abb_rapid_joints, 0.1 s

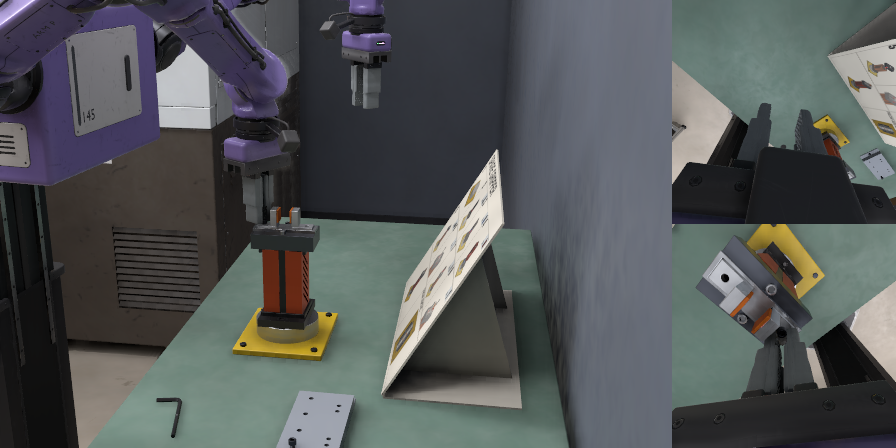R joints 124 10 56 113 99 66 92, 373 9 203, 0 0 -100, -44 -90 0, 9. L joints 147 65 40 109 78 106 -134, 459 338 331, 0 0 -100, 72 -69 0, 28. Torso joints 823. Base. Camera 838 -1147 593, -27 91 -31, 96 28 0
T_ROB_R: MoveAbsJ [124.3,10.0,56.5,112.5,98.8,65.7,91.9], vmax, fine, tool0;
T_ROB_R: g_MoveTo 8.6;
T_ROB_L: MoveAbsJ [147.1,65.0,40.3,109.0,77.7,106.0,-133.7], vmax, fine, tool0;
T_ROB_L: g_MoveTo 28.1;
Set_torso [823.0];
Set_base [0.0,0.0,0.0];

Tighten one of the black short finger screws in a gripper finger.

T_ROB_R: MoveAbsJ [124.9,9.1,55.9,112.0,100.1,64.9,102.5], vmax, fine, tool0;
T_ROB_R: g_MoveTo 23.6;
T_ROB_L: MoveAbsJ [147.0,65.0,40.3,108.9,77.8,106.0,-133.7], vmax, fine, tool0;
Set_base [0.1,0.0,0.0];
